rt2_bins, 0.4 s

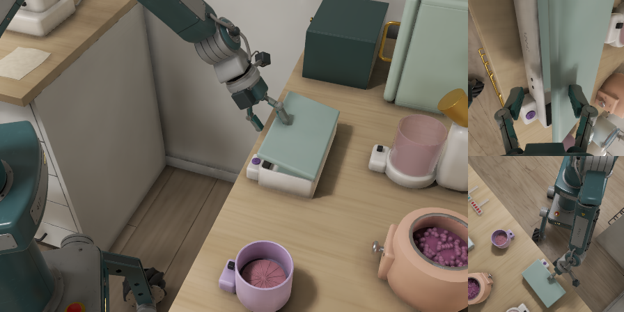R 609 36 74, 47 -30 -83, 70 -44 56, 52. Camera 391 -708 730, 13 71 -70, 98 -20 -2

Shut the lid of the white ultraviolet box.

0 125 130 108 128 128 128 66
